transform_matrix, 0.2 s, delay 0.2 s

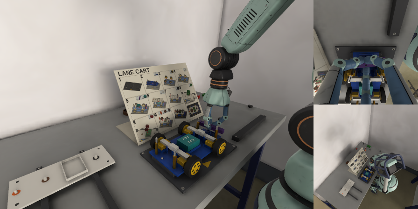R 253 -26 63, 0 5 -100, -86 51 3, 11, tips 0 -12 144, 8 -1 142, -17 11 147. Base. Camera -20 488 360, 71 -60 -37, -64 -77 0
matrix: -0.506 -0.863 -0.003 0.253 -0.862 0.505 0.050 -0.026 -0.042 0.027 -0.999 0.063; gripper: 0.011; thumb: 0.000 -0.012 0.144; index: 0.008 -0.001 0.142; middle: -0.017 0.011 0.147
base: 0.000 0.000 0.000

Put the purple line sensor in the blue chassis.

matrix: -0.499 -0.867 -0.002 0.253 -0.866 0.498 0.049 -0.027 -0.042 0.027 -0.999 0.058; gripper: 0.000; thumb: -0.001 -0.008 0.142; index: 0.003 0.002 0.141; middle: -0.004 0.001 0.140
